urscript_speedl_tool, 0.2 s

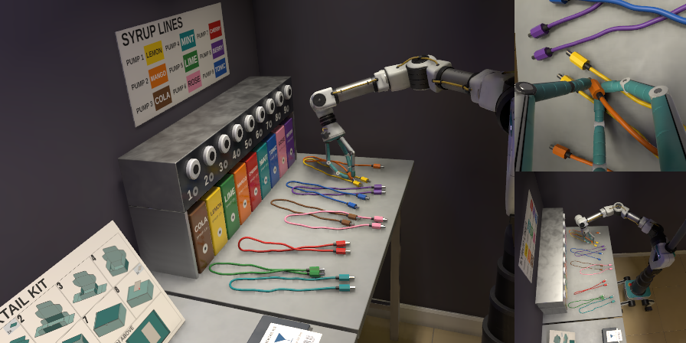R 261 784 1652, 27 88 -39, -51 47 72, 13, tips 0 -20 198, 8 3 198, -9 4 198. Base. Camera 1681, -4 41 91, 99 10 0

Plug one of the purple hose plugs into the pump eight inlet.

speedl(in_tool([0.000, 0.000, 0.000, 0.00, 0.00, 0.00]), a=5)
rq_move(237)
set_thumb([0.000, -0.036, 0.011])
set_index([0.044, 0.028, 0.018])
set_middle([-0.044, 0.032, 0.018])
set_base([0.000, 0.000, 0.00])
